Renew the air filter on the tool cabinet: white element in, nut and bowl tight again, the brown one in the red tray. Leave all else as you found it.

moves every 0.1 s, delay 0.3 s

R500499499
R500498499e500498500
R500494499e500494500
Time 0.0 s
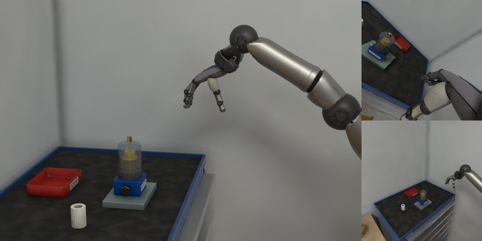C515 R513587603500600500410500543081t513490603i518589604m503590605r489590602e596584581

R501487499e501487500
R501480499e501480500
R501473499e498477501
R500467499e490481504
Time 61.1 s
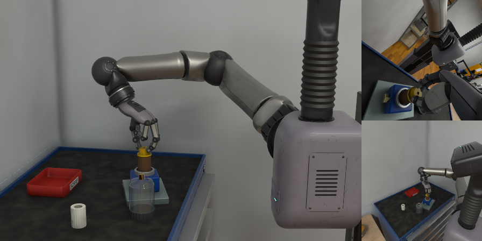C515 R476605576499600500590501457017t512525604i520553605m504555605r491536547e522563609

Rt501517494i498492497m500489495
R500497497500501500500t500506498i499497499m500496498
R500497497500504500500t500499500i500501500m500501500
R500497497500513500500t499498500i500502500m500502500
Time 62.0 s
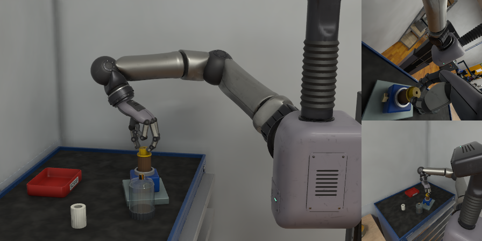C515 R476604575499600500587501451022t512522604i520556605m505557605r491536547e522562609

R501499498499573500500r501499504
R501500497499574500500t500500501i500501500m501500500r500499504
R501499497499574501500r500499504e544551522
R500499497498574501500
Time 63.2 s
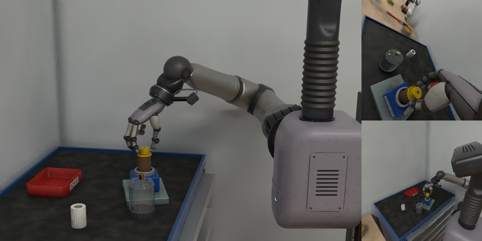C515 R477605575501600501407502464031t512518605i520561605m506561605r492534555e552587626

R498499498500575502500
R498499499501575502500
R499499499501575502500e460440455
R500499499502574501500e467439448
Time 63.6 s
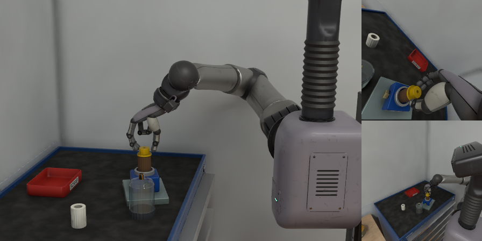C515 R477605575502600500410502543031t512518605i520561605m506561605r492534555e545574623

R501499499502574501500e475438440
R501499499502575501500e481441434
R501498500502575501500e485448430
R500497500501573502500t500502500i500497500m500497500e487458430
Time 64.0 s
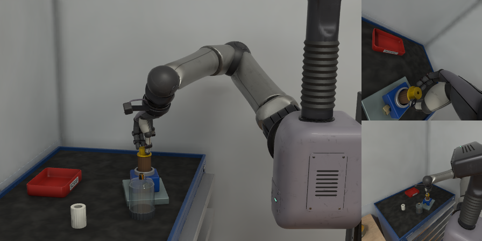C515 R476605575501600499468501595031t512518605i520561605m506561605r492534555e532555610

R499497499501562502500t501507499m500497499e490470439
R499497499501548502500t500504500m500496500e492481452
R499498498500529501500t500505500i500496500m500495500e495489467
R500498499t500499500i500496500
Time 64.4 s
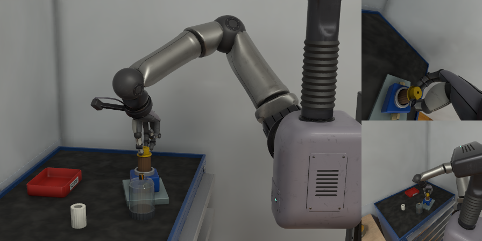C515 R477606575501600500555499584029t512519605i520560605m506560605r492534555e525535585

Ri500496500m500495500
R501499499500499501500t501502499i500499500m500499499
R500499499500488500500t502517495i499494498m499493497r500500499
R500499499501476500500t503528490i498489496m499488494r500500497
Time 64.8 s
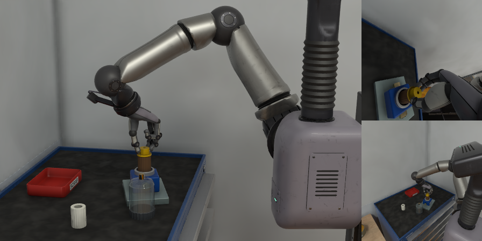C515 R476605575500600500579500561022t512521605i520556605m506556606r492534555e524533577

R501499499501457500500t502522493i498491497m499490496
R501499499500442500500t503523492i498490497m500488495e527490512
R501499500500431500500t503525490i499489496m500487494r500500498
R501499500500426500500t502527489i499488496m500487494r500500498e540497533
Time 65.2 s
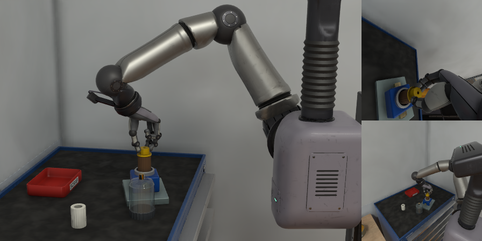C515 R476605575500600500573500569018t512524604i520554605m505554605r492534554e525532576

R501499499501427500500t502531486i498487495m499486493r500500498e539510550
R500499499501430500500t503533484i498486495m499484493r500500498e532534575
R500499499501431500500r500500498e525562592
R500499499500430500500t502531485m500485493r500501498e522589597
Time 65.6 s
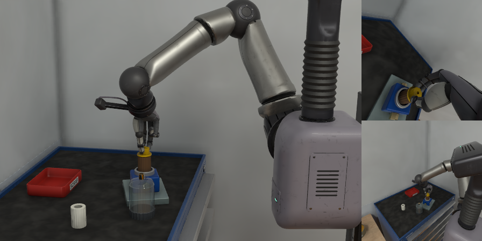C515 R476605575500600500515500599017t513524604i520553604m506554605r492534551e535529581

R500500499500428500500t502529487i497487495m499485493r500501498e522610588
R499500498500426501500t501527489i497488496m499486494e520623569
R499500498500425501500t501525490i497489496m499487494r500501499
R500500500500425501500t501523491i498490497
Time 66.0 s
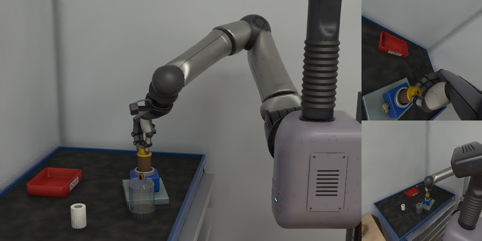C515 R476605575501600500441500581017t513525604i521554605m506554605r492534549e544543607

R500500500500424501500t502522492m500488495r500501499
R500500500500423501500
R500500500500423501500i499490497
R500500500500423501500t501522492e493490499
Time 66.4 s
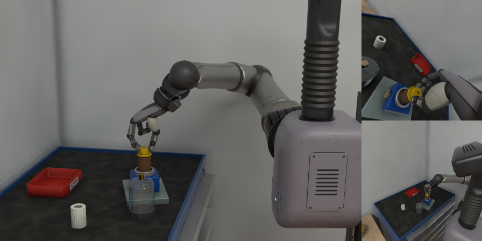C515 R476605575501600500401501514017t512525604i520554605m505554605r492535547e550578625

R500500499500423501500t501523491e483473496
R499500499499422500500
R499499499499422500500t501524490i498489496m499487494
R499499499499422500500
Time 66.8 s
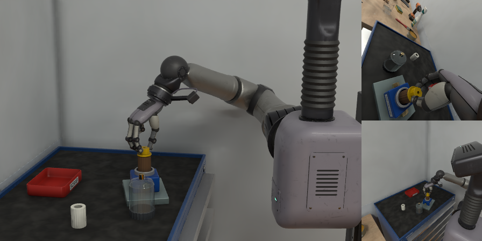C515 R476605575501600501430501429017t512525604i520554605m505555605r492536547e551585626

R499498498499422500500
R499497498499422499500t501525490i498487496m500486494
R500496498500421499500t501526489i498486495m501485493
R500496498500421499500
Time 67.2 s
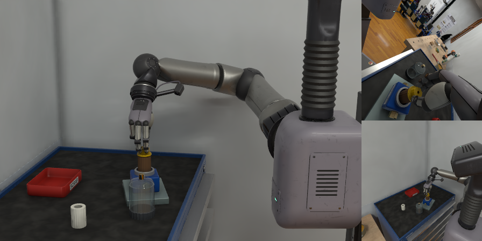C515 R476605575500600501495501400017t512525604i520554605m504555605r492536547e543575623

R500495498500434499500m500485493
R501495498500457499500
Rt502525490i498488496
R501496498t502524491m499486494
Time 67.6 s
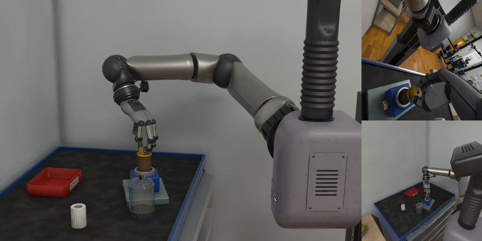C515 R476605575499600500578501438017t511525604i520554605m506555605r492536547e524563611

hold
hold
Rt501522491i498489496m500487494
Rt500512496i499494498m501493497
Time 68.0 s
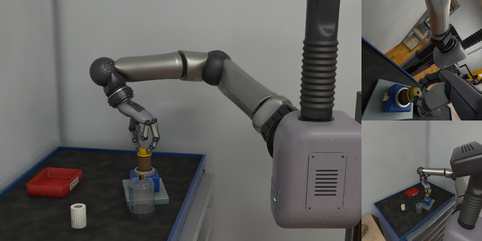C515 R476605575500600500592500460017t511525604i520554605m505555605r492536547e521562609

R501496498500501500500t500500499i500499500m500499500
R501496498500508500500t500499500i500501500m500501500
R501497498500519500500t500498500i500503500m499503500
R501499499500535500500t500497500i500504500m500504500
R501501500500551500500t500494500i500506500m500505500r500499502
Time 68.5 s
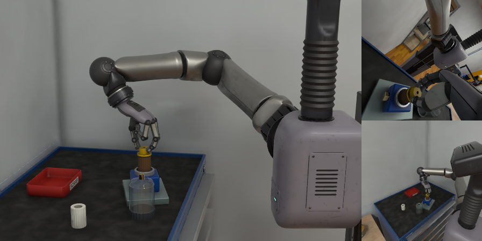C515 R476604575500600500592500461019t512524604i521555605m505556606r492536547e521562609

R501501500500563500500t501495500i500503500r500499504
R501500499500570500500i499502500r500500505
R501500498499573500500m501501499r500499505
R501499498499574500500r500499504
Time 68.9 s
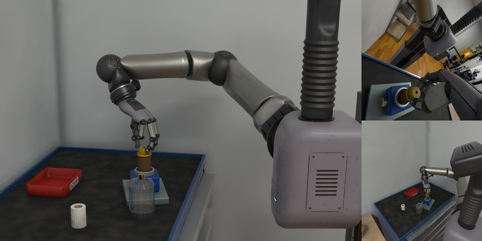C515 R476604575499600501570501429028t512520604i521560605m504560606r492535548e525563612

R501500497498574500500m501500500r500499503e546548524
R500499497498574501500
R500499497498574501500r500500501
R499498498499574502500r500500501
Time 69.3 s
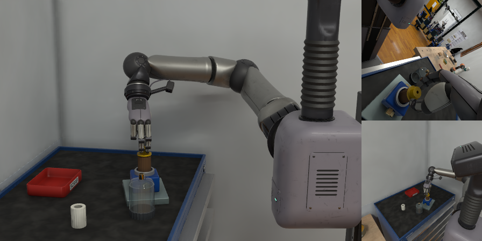C515 R476604576500600502499502400031t512518604i520561605m505561605r492534554e540570621

R500498498499575502500
R499498498499575502500
R499498499499575502500
R499499499499575502500e484471495
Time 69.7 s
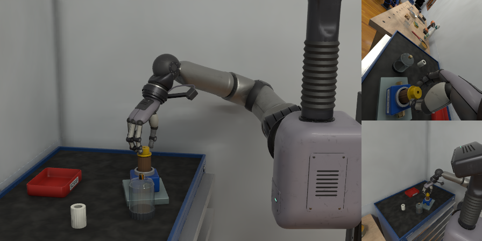C515 R477605575501600502428502431031t512518604i520561605m506561605r492534555e551585626

R499499499499575502500
R499499498500575503500
R498499498500575503500
R499499498501575502500
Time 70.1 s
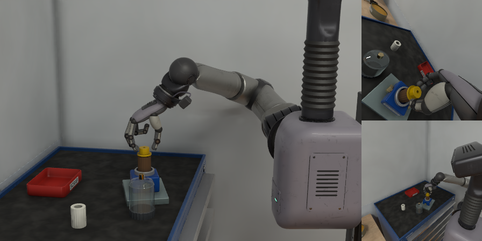C515 R477605575502600501400502504031t512518604i520561605m506561605r492534555e551584626

R499499499501575502500e458439459
R499499499501574501500e463441452
R500499499501574501500e471440444
R500499499501574501500e478440437
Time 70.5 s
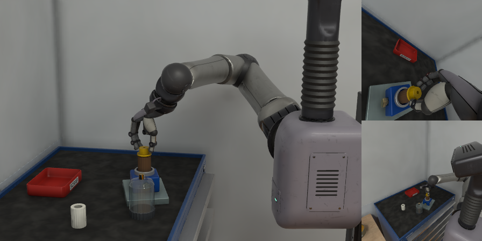C515 R476605575501600499434501575031t512518604i520561605m506561605r492534555e539566619

R501498500502575501500e483444432
R501498500502575501500e486452429
R500497500502568501500t500503500i500499500m500498500e488464434
R499497499501556502500t501514497i499493499m500493498r500500498e491476445
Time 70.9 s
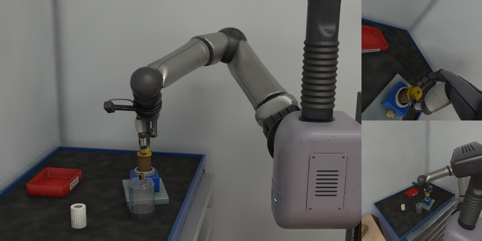C515 R476606575501600499518501598031t512518604i520561605m506561605r492534555e528543598

R499497498501539502500t500504500i500496500m500495500r500499500e494485459
Rt500498500i500496500m500495500r500500501e498491473
R501498500500509501500i501497501m500501501r500500501
Rt502511498i500496499m499495498r500500499
